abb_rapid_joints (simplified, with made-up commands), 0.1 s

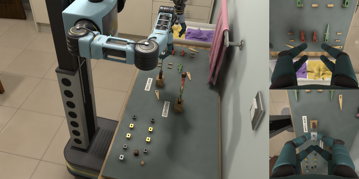R joints 89 8 -85 101 90 -95 90, 364 58 221, 0 0 -100, 100 5 0, 10, tips 19 -13 130, 19 13 130, -19 6 128, -19 -6 128. L joints 71 92 -79 114 -93 82 -155, 381 423 150, 0 0 -100, -100 -5 0, 35, tips 19 25 131, 19 -25 131, -19 -25 131, -19 25 131. Torso joints 709. Base. Camera 527 -1064 976, -20 73 -66, 96 27 2
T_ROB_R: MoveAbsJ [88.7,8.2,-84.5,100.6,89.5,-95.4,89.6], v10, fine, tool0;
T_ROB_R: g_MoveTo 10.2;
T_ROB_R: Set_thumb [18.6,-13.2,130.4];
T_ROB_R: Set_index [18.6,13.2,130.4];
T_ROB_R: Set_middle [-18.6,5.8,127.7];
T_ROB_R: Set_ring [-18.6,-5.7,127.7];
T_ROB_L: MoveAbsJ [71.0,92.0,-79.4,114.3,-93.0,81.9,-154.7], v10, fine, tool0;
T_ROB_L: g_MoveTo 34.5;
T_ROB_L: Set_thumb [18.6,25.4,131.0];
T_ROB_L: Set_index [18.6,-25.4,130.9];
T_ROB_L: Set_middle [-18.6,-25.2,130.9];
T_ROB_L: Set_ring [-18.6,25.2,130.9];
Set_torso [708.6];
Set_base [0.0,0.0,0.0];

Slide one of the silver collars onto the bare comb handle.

T_ROB_R: MoveAbsJ [88.3,8.3,-85.0,100.6,89.1,-95.0,89.5], v20, fine, tool0;
T_ROB_R: g_MoveTo 0.0;
T_ROB_R: Set_thumb [18.6,-1.8,125.4];
T_ROB_R: Set_index [18.6,-6.0,121.5];
T_ROB_R: Set_middle [-18.6,-4.1,122.9];
T_ROB_R: Set_ring [-18.6,4.2,123.0];
T_ROB_L: g_MoveTo 34.9;
T_ROB_L: Set_thumb [18.6,25.5,131.4];
T_ROB_L: Set_index [18.6,-25.0,131.0];
T_ROB_L: Set_middle [-18.6,-25.0,131.0];
T_ROB_L: Set_ring [-18.6,25.0,131.0];
Set_base [-0.2,-0.1,0.0];
